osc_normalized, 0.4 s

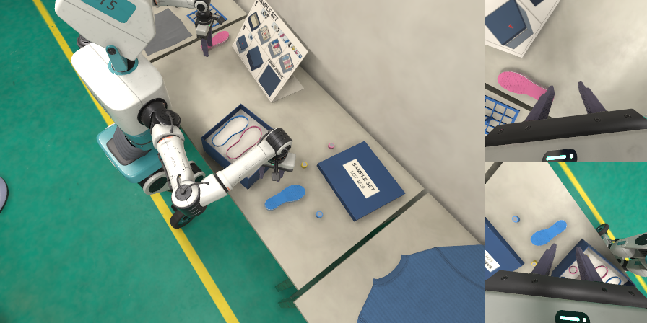R 237 -580 197, 0 0 -100, -58 81 0, 50. L 531 160 76, 0 0 -100, -82 -57 0, 62. Base. Camera -136 -826 1214, 30 32 -90, 75 -67 1

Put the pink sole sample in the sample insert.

[0.000, 0.000, 0.000, 0.000, 0.000, 0.000, 0.22, 0.147, 0.118, -0.009, -0.002, -0.008, 0.410, -0.02, 0.000, 0.000, 0.000]
